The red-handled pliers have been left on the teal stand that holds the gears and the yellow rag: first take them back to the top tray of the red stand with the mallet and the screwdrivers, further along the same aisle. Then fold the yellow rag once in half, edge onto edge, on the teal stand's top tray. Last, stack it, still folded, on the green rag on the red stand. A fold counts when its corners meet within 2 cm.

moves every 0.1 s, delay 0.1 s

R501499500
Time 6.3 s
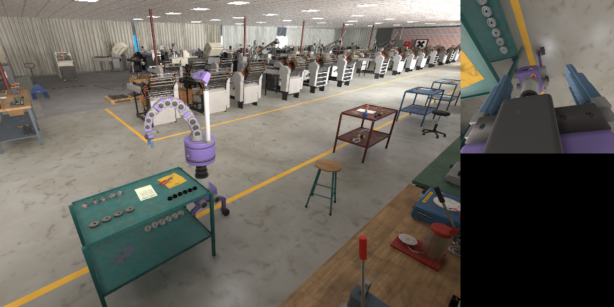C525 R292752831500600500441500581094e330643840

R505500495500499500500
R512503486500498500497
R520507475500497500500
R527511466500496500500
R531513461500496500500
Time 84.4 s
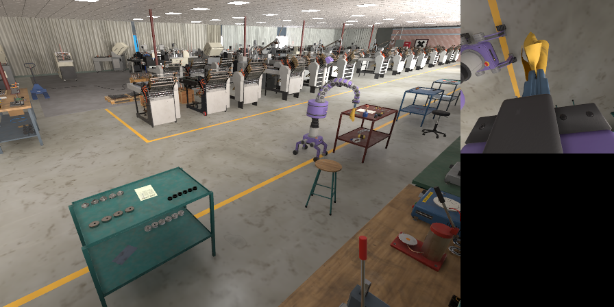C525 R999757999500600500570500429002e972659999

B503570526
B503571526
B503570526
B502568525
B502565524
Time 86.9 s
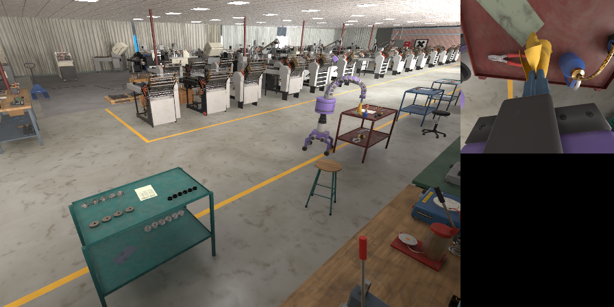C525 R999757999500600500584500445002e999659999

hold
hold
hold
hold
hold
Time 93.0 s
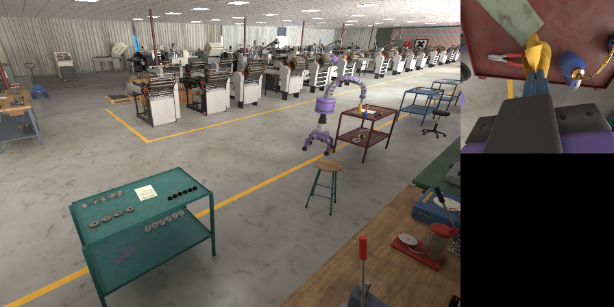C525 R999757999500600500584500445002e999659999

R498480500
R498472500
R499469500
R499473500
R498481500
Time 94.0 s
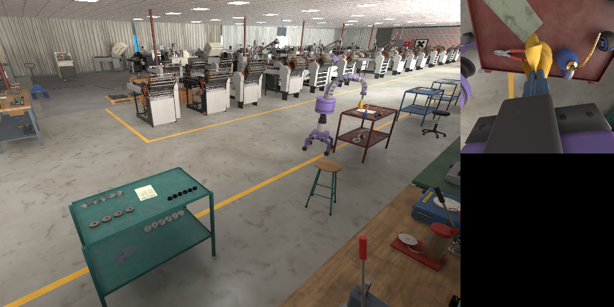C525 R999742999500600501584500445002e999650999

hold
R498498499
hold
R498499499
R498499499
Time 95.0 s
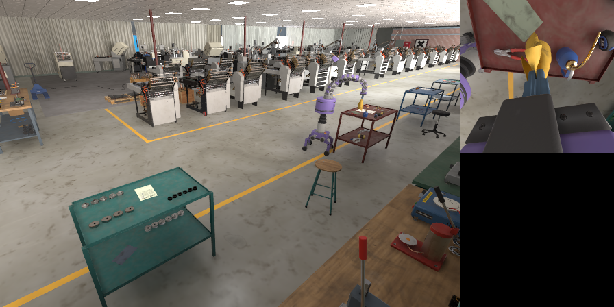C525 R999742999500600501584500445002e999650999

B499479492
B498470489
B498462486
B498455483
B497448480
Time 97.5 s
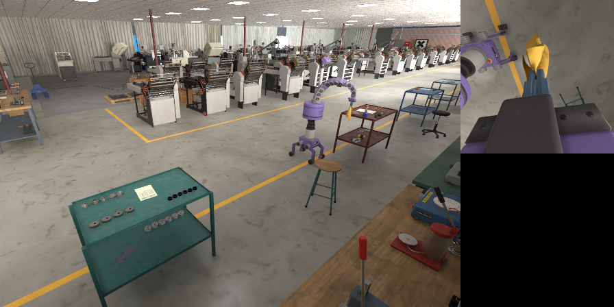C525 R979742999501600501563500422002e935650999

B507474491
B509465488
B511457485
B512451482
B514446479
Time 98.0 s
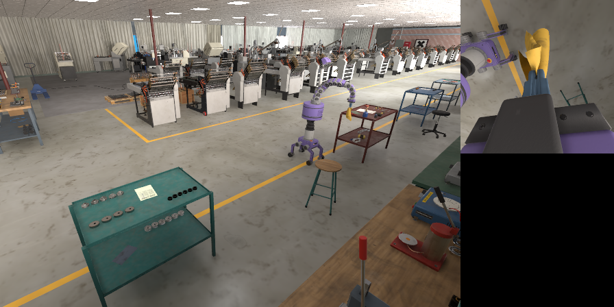C525 R967742999500600500560500420002e921650999

B515442477
B516438476
B517434475
B517432475
B517431474
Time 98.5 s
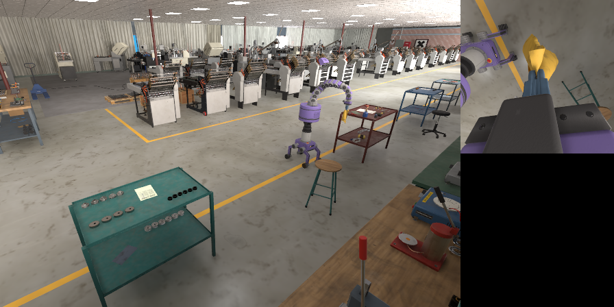C525 R936742999501600500553500415002e894650999

B517431474
B517433475
B516436476
B515440477
B514445479
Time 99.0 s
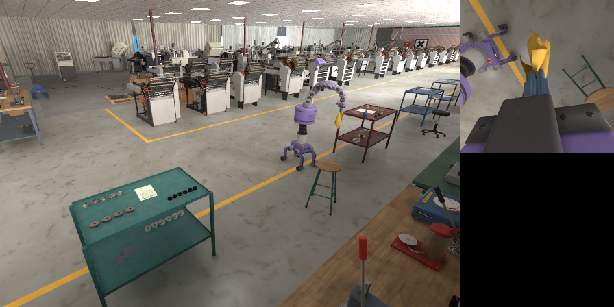C525 R899742999501600500544500410002e860650999

B513450482
B511456484
B509464486
B507472489
B505481493
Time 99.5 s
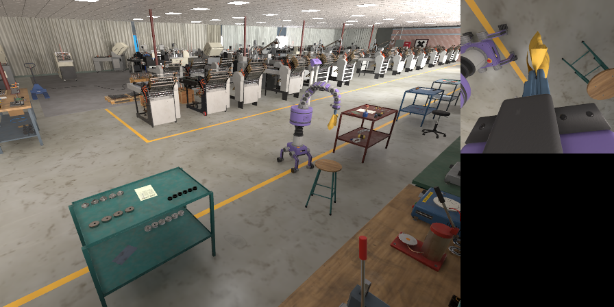C525 R870742999501600501538500408002e835650999

B503490496
B502495498
B504494497
B509487495
B514479491
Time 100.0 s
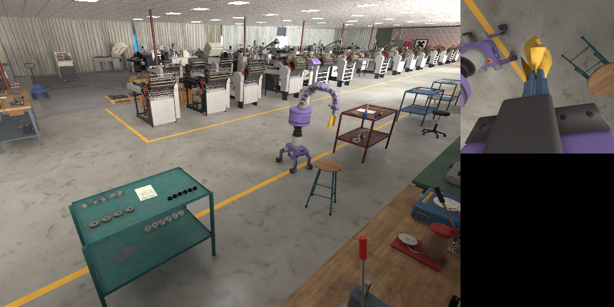C525 R865742999500600500537500407002e829650999

B518471488
B522464485
B527458483
B530454480
B532450478
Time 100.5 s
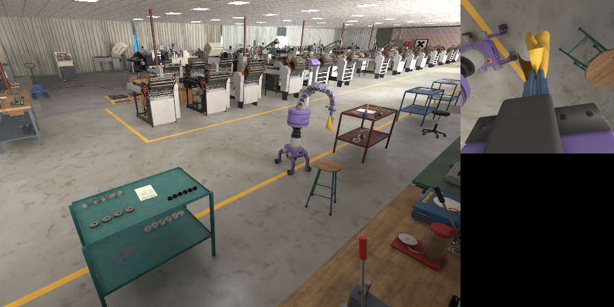C525 R847742999501600500532500405002e812650999

B535447477
B537444476
B538441475
B538440474
B538440474
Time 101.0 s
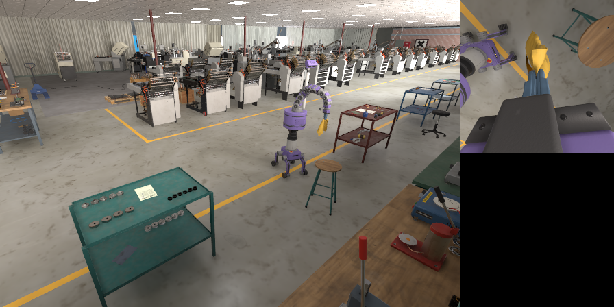C525 R813742999501600500524500403002e782650999

B537442475
B536444476
B534447477
B531451479
B528456481
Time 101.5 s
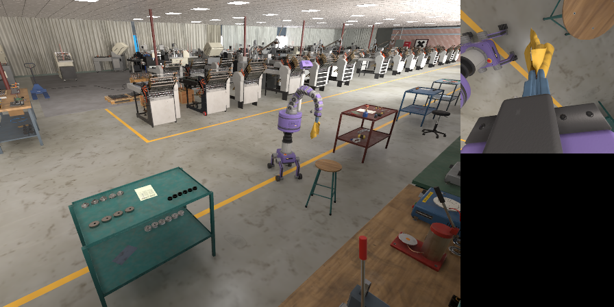C525 R775742991501600500515500401002e749650999

B525462483
B521468486
B516475489
B511483492
B506490496
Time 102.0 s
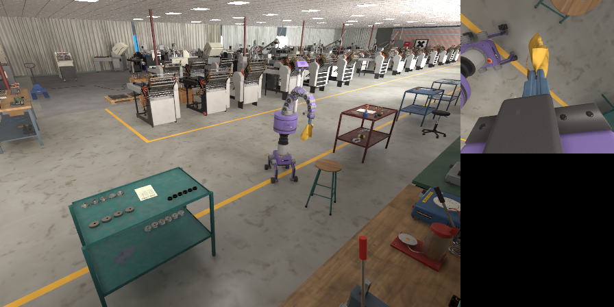C525 R748742973501600500509500400002e726650999

B503496498
B505496498
B511491495
B518484491
B525478488
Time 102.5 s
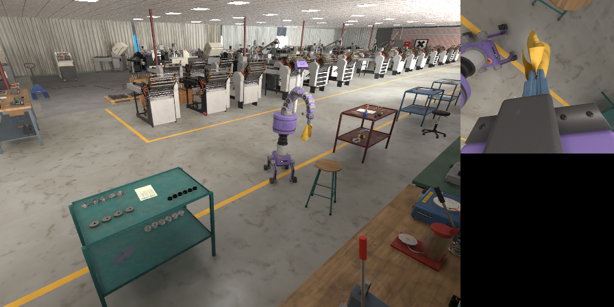C525 R745742969500600500507500400002e722650999

B531473486
B537469483
B541466480
B545462478
B549459477
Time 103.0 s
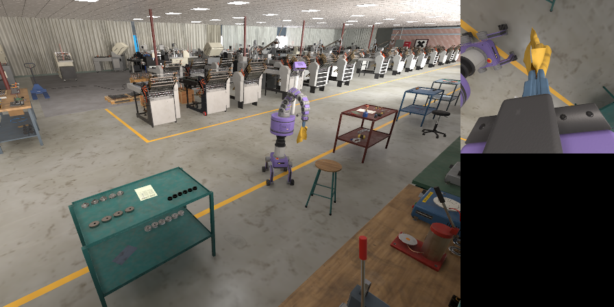C525 R721742948501600500501500400002e701650997

B552457476
B553455474
B554454474
B554454474
B553454474
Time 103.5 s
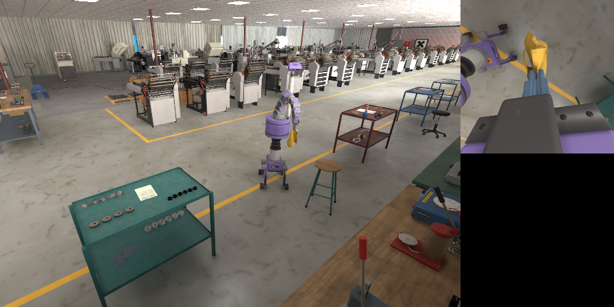C525 R684742918501600500492500400002e669650969

B551456475
B549458477
B546461478
B541465480
B536470482
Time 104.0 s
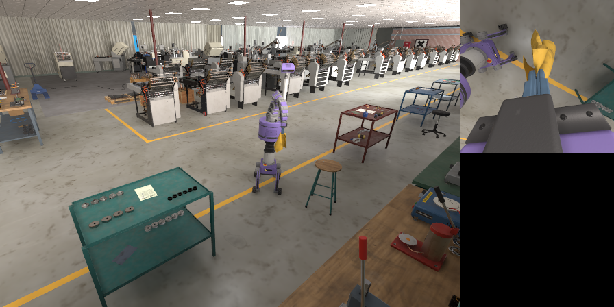C525 R645742892501600500483500401002e635650944

B531474485
B525479488
B519484491
B512490494
B506496498
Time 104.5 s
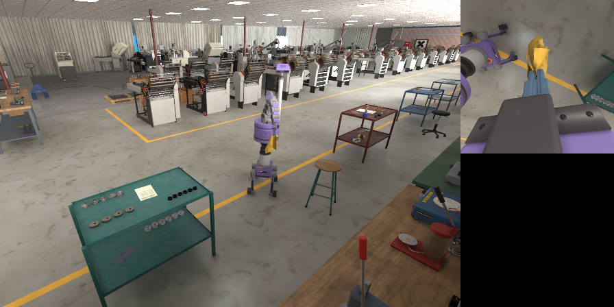C525 R621742879501600500478500402002e615650931

B504498498
B510496496
B518492492
B527488489
B535484486
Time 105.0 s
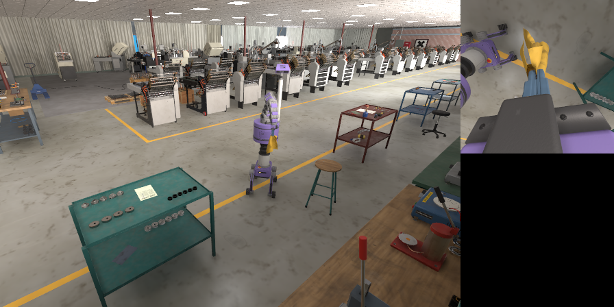C525 R617742874500600500477500403002e609650926

B542481483
B548479480
B553477478
B558475476
B561474475
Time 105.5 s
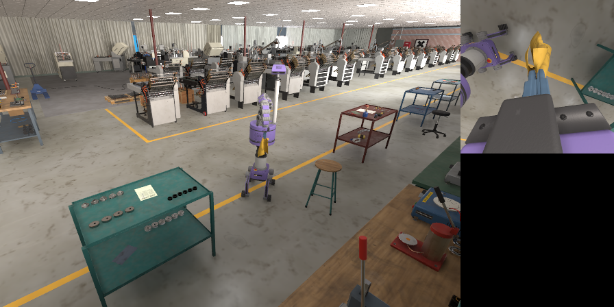C525 R590742855501600500470500405002e587650908

B563472474
B564471473
B565471473
B564472473
B562473474
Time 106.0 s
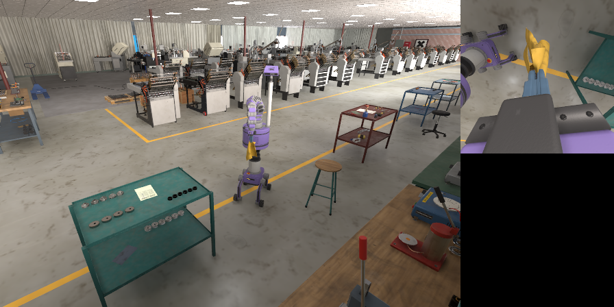C525 R551742830501600500461500408002e553650882

B559474476
B555476478
B550478479
B544481481
B537484485
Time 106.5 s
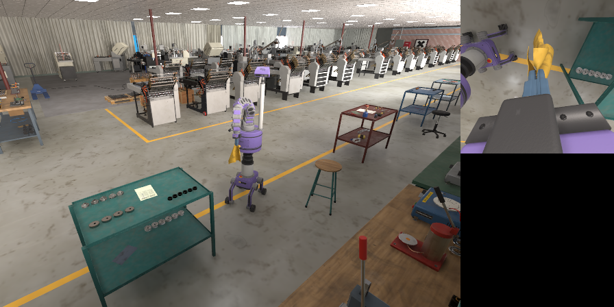C525 R514742810501600500453500412002e520650862

B530487488
B522490491
B513494494
B506498497
B505499498
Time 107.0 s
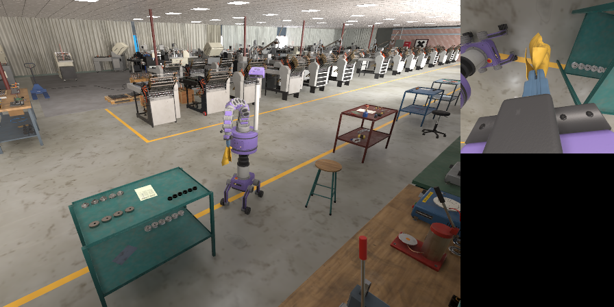C525 R495742802501600500449500414002e504650854

B511499496
B521498493
B530497489
B538496486
B545495483
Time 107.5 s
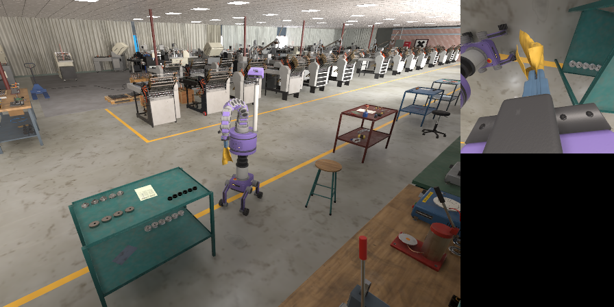C525 R487742796500600500447500415002e497650848

B551494481
B557493478
B563493477
B566493475
B569492474
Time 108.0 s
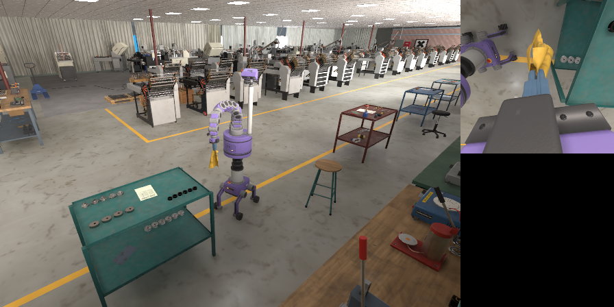C525 R459742778501600500441500419002e472650829

B570492474
B571491474
B570491474
B568492475
B565493476
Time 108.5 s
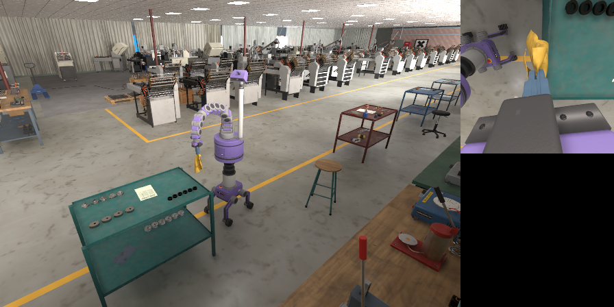C525 R420742758501600500434500425002e438650807

B561493477
B555494479
B549495481
B542495484
B535496487
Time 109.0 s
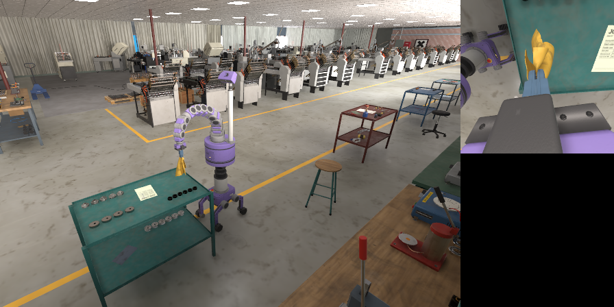C525 R386742743501600500428500431002e408650791

B527497490
B518498493
B509499496
hold
hold
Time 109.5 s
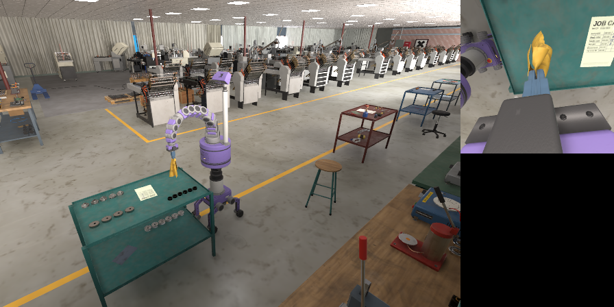C525 R371742738501600500425500434002e396650785

hold
hold
hold
hold
hold
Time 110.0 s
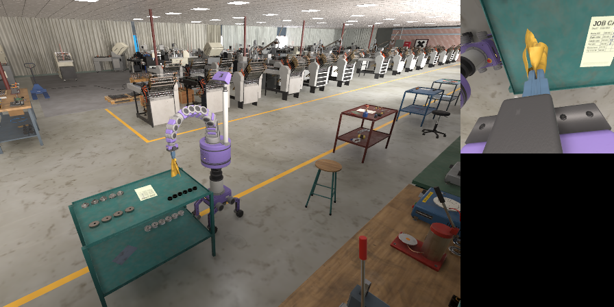C525 R372742738500600500425500434002e396650785

hold
hold
hold
hold
hold
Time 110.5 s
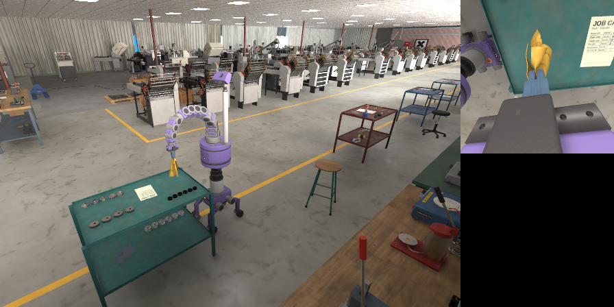C525 R372742738500600500425500434002e396650785

hold
hold
hold
hold
hold
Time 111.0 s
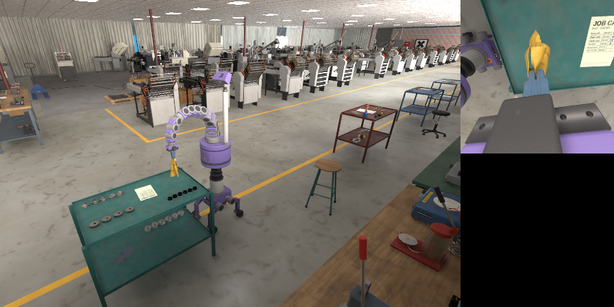C525 R372742738500600500425500434002e396650785

hold
hold
hold
hold
hold
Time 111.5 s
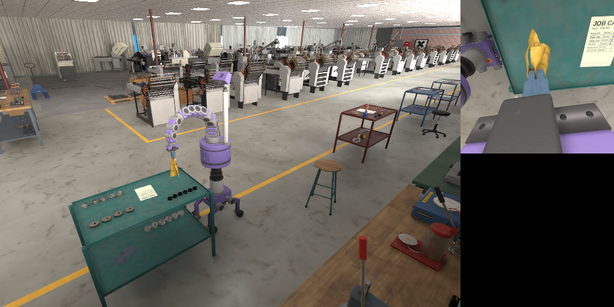C525 R372742738500600500425500434002e396650785

hold
hold
hold
hold
hold
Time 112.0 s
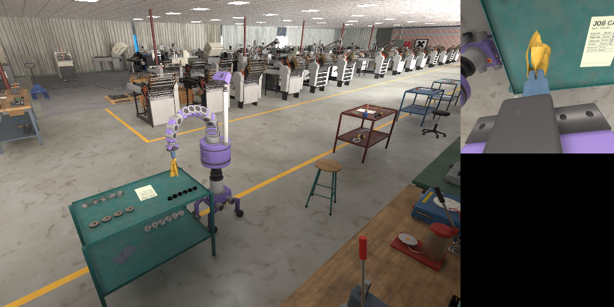C525 R372742738500600500425500434002e396650785

hold
hold
hold
hold
hold
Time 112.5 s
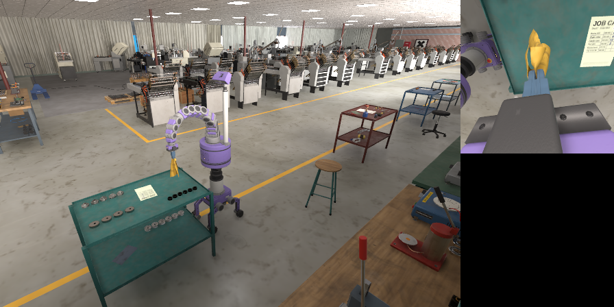C525 R372742738500600500425500434002e396650785

hold
hold
hold
hold
hold
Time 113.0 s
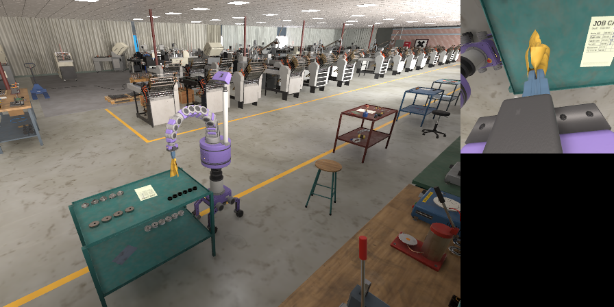C525 R372742738500600500425500434002e396650785

hold
hold
hold
hold
hold
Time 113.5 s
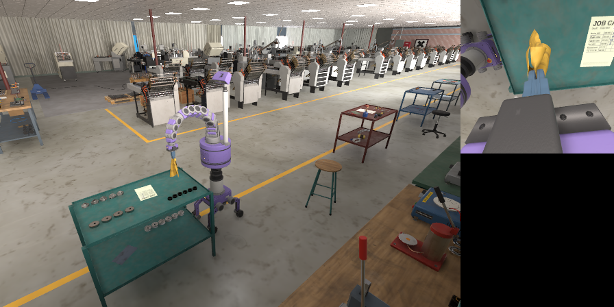C525 R372742738500600500425500434002e396650785

hold
hold
hold
hold
hold
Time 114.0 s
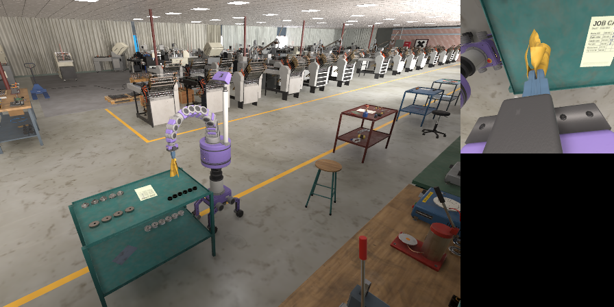C525 R372742738500600500425500434002e396650785

hold
hold
hold
R506501510500497500500
R512503519500494500500
R516505526500491500500
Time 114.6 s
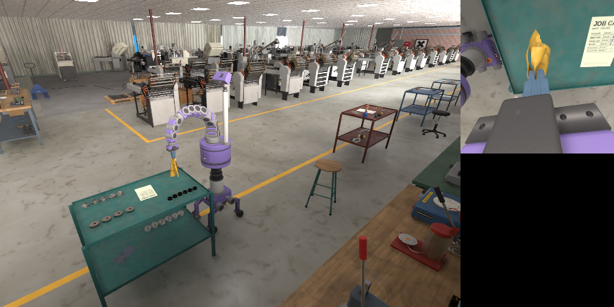C525 R372743740500600500426500432002e396650786

R517506528500490499500
R519506530500489499500
R520507530500489499500
R520506530500489499500
R519506529500489499500
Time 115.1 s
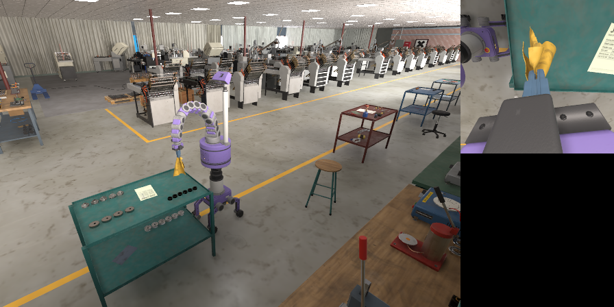C525 R382747754499600500440499420002e394647799

R519507529500489499500
R519507528500490499500
R515504522500492499500
R511502517501494499500
R505500510
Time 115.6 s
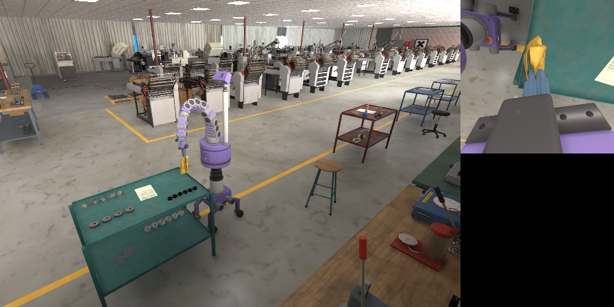C525 R391751767500600499455499411002e396645809

R502500504500498500500
hold
hold
hold
hold
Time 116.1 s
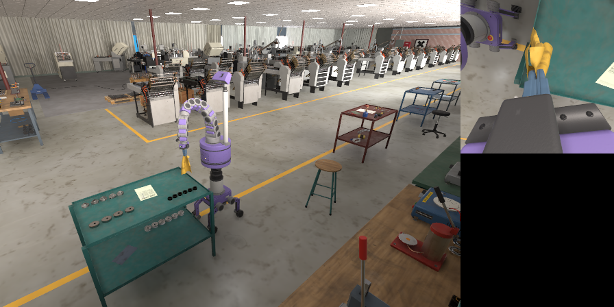C525 R392751769500600500458500409002e396645810

R501499501
hold
hold
R501498501
R499500497
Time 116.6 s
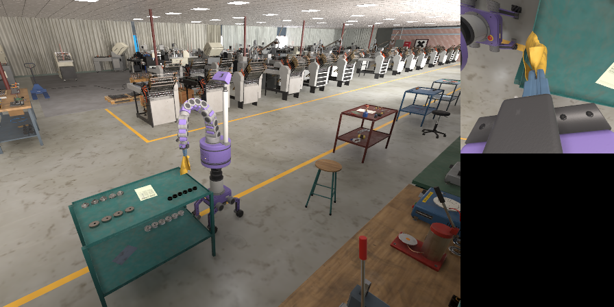C525 R392751769500600500458500409002e396645810

R493505489
R487510480
R482513474
R480515471
R481519471
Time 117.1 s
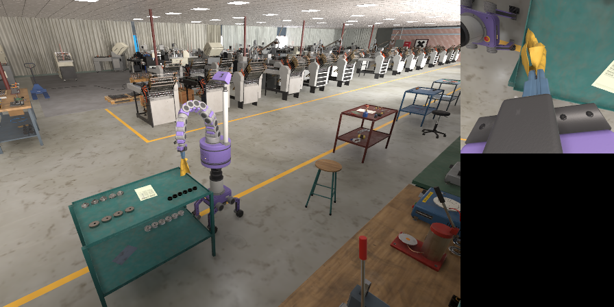C525 R387756761501600500458501409002e393650803

R481520471
R481521472
R482522472
R482524473
R482524473
